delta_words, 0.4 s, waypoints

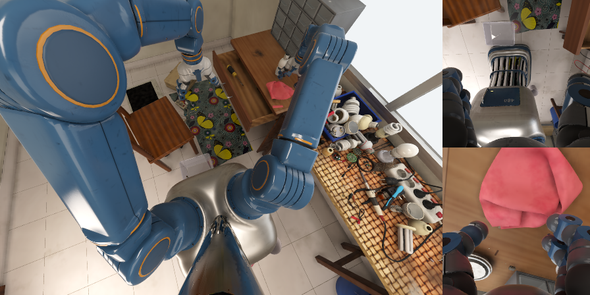R 365 603 622, 0 100 2, -69 -1 72, 65, tips 0 -44 116, 15 43 117, -15 43 117. L -84 426 403, 0 100 0, 93 0 36, 115, tips 0 72 116, 15 -71 117, -15 -71 117. Camera 813, 0 93 36, 100 0 0

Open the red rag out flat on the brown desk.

R right 4 down 27 away 2 ccw 1 close 12t500504500i500496500m500495500 L right 0
